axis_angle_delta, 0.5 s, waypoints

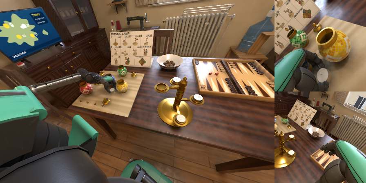R 512 -229 346, -10 37 -92, 73 66 19, 96, tips 15 -12 123, 21 106 124, 4 106 125, -13 107 122, -28 104 102. L 405 513 32, 0 0 -100, -99 -10 0, 32, tips 15 -22 125, 24 -69 125, 6 -69 125, -10 -40 66, -22 -39 59. Base. Head 35 37. Camera 154 50 476, 52 46 -72, 57 -81 -11

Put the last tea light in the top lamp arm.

right position: 0.0 0.1 0.0
left position: 0.0 0.0 0.9; rotation: -0.24 0.48 -0.84 0.5; gripper: 1.7; thumb: 0.1 -1.1 -0.2; index: -0.1 0.5 -0.1; middle: 0.0 0.6 -0.2; ring: 0.0 0.0 -0.5; little: 0.1 -0.1 -0.5
base: 0.0 0.0 0.0
